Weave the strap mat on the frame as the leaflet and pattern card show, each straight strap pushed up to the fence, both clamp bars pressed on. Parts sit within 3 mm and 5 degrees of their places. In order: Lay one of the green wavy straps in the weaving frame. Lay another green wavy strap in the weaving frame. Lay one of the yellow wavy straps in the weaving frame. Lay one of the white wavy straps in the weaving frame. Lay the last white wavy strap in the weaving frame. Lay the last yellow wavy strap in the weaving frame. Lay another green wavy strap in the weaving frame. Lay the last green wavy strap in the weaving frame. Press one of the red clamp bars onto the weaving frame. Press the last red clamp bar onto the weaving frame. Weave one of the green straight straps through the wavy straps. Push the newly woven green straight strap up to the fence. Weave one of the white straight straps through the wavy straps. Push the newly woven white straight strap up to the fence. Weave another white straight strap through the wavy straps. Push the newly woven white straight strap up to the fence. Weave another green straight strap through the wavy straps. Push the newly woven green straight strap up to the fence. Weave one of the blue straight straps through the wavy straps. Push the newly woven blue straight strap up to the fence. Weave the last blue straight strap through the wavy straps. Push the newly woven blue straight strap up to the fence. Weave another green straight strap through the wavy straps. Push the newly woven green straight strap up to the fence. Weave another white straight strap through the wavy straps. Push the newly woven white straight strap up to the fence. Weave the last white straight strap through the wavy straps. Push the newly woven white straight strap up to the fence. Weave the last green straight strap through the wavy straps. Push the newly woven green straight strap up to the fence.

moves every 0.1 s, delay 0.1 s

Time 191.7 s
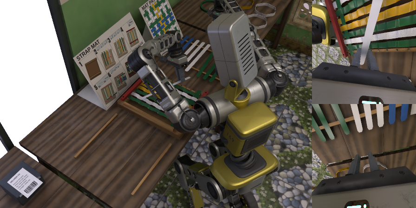C549 R586780635500600500417500557025e607737566 L531778529522591464453542578018e484709489

Re502500501 L503501505508490506500e493501493
L504501505508490506500e495500495
L504500505508490506500e499495495
L503500505507491506500
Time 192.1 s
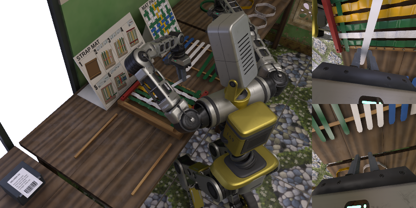C549 R586780635500600500418500557025e608737567 L532779531518596478439528574018e481710486

L503500505507491507500
L504500505507490507500
L505500504507490507500
L507501506506490508500
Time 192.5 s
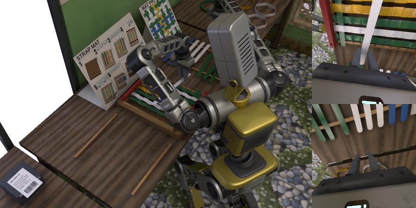C549 R586780635500600500418500557025e608737567 L534779533510599491426514566018e484705484

L511501509506491508500
L518502515504493506500e527490513
L525502520502496503500e530496519
Re500500500 L530503523501498501500e530502523
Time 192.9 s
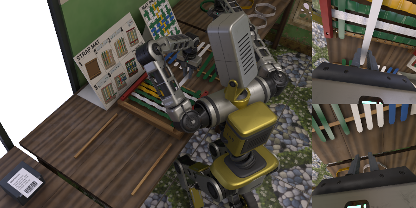C549 R586780634500600500418500557025e608737567 L538779537501600498418502558018e493700487

L532503524
L533504523
L533505523
L532504523e532511520
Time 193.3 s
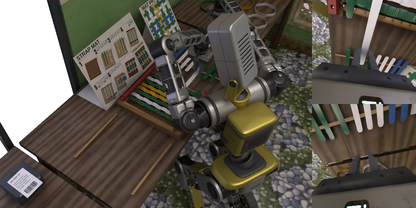C549 R586780635500600500418500557025e608737567 L554781548500600499417501556018e506702498

L531502523e533512518
Re502500500 L530504523e526520520
L527508522e523525520
Re502500501 L523511521e522526518
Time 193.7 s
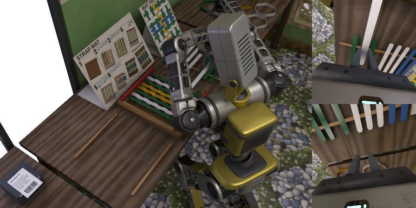C549 R586780635500600500418500557025e607737567 L567783559500600499417501556018e518709506

L519511519e520526515
Re502500501 L515510516e517521511
L511507511e512516508
L505503506e506509504
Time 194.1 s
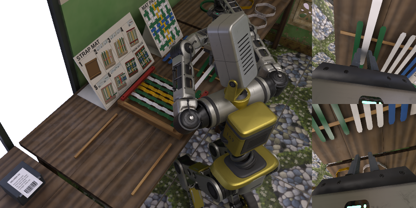C549 R586780635500600500418500557025e607737567 L575787566500600499417501556018e527720513

Re501500500 L501501502e502503502
Le500501501
Re502500501 L500500499500500501500
hold
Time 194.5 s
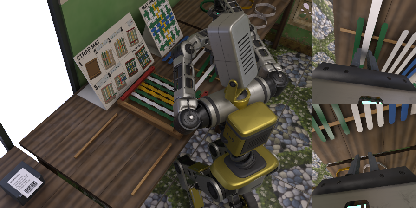C549 R586780635500600500418500557025e607737566 L575788567500600499417500556018e528722514

hold
hold
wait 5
L501502500
L501503501
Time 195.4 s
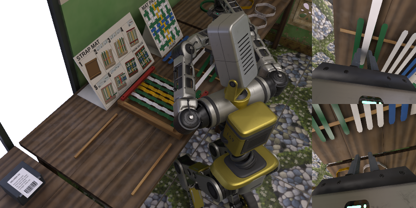C549 R586780635500600500418500557025e608737567 L575788567499600499417500556018e529722514

L501504501
L501504500
L500504499
L500503499
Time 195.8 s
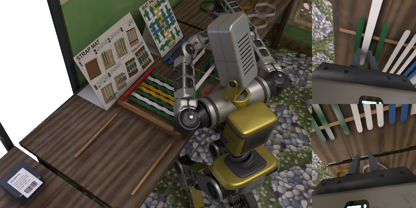C549 R586780635500600500418500557025e608737567 L576789567499600499417500556018e529723514

hold
hold
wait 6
L498500498
L497500497
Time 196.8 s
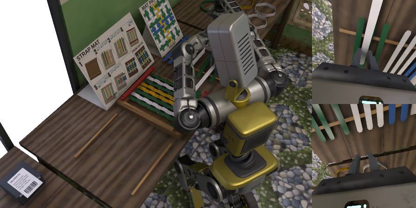C549 R586780635500600500418500557025e608737567 L576790567499600499417500556018e529723514

L496499496
L496499495
L496499495
L497500495
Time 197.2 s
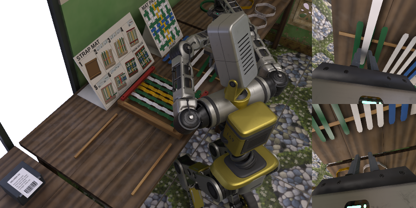C549 R586780635500600500418500557025e608737567 L574790565499600499417500556018e526722514

L497500495
L497500496
L497500496
L497499495
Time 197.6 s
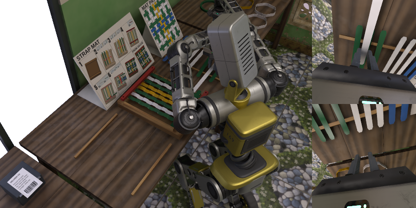C549 R586780635500600500418500557025e608737567 L573790563499600499417500556018e524721513

L497499495
L497499496
L497500495
L497500495
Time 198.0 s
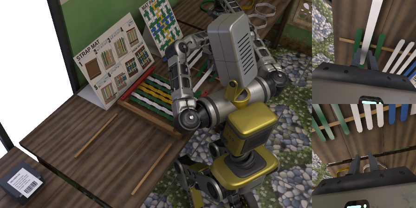C549 R586780635500600500418500557025e608737567 L572789561499600499417500556018e522719512

L497500495
L497499495
L497500494
L497500494
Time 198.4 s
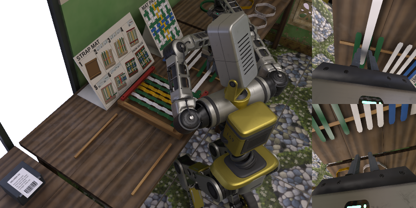C549 R586780635500600500418500557025e608737567 L570789559499600499417500556018e519718512

L497500495
L497500495
L497500495e497495497
L496500496e497495497
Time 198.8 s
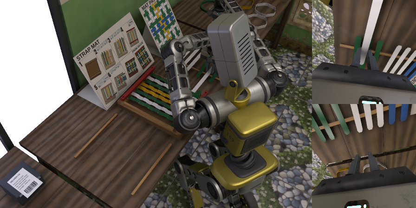C549 R586780635500600500418500557025e608737567 L569789556499600499417500556018e517717511

L496500496
L496500495
L497500495
L497500496
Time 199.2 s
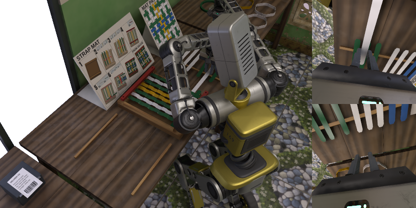C549 R586780635500600500417500557025e607737566 L567789554499600499417500556018e515715509

L496501496
L496501495
L496500495
L497500495
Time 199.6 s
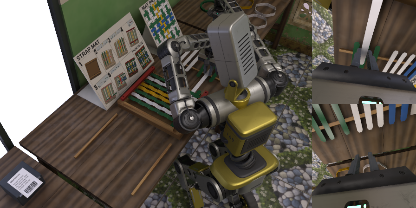C549 R586780635500600500418500557025e607737566 L566790552499600499417500556018e513715509

L497500496
L497500496
L496500496
L496501495
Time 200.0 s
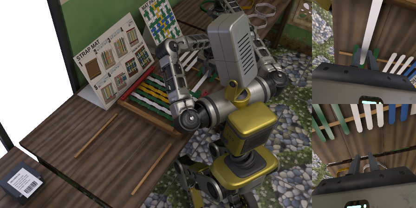C549 R586780635500600500418500557025e607737566 L564790550499600499417500556018e511714508

L496501495
L497500496
L497500495
L497500495
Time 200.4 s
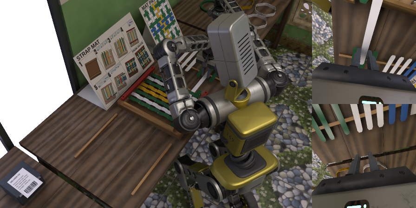C549 R586780635500600500418500557025e607737566 L563790548499600499417500556018e509713507

L497500495
L497500495
L497500496e498496497
L497501496e498496497
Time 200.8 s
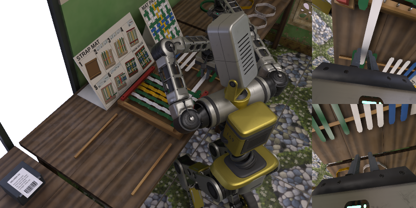C549 R586780635500600500418500557025e607737566 L561790546499600499417500556018e507712505

L498501497
L499500499
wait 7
L499500499
L498500498
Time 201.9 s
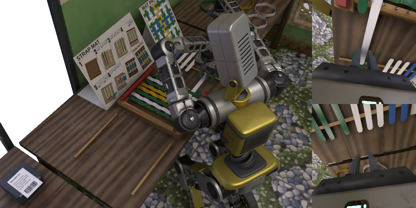C549 R586780635500600500418500557025e608737567 L561790545499600499417500556018e507711505

L498500497
L498500496
L497499495
L497499495
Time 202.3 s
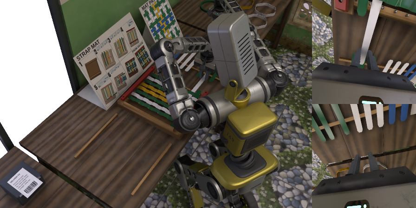C549 R586780635500600500418500557025e608737567 L560790544499600499417500556018e506711504

L497500495
L496500496
L496500495
L496500495
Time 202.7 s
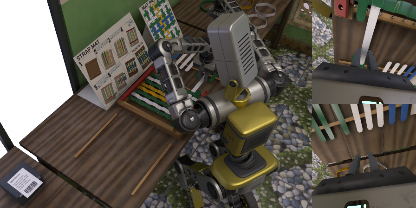C549 R586780635500600500418500557025e608737567 L558790542499600499417500556018e504710503

L496500495
L496500495
L497500495
L497500495
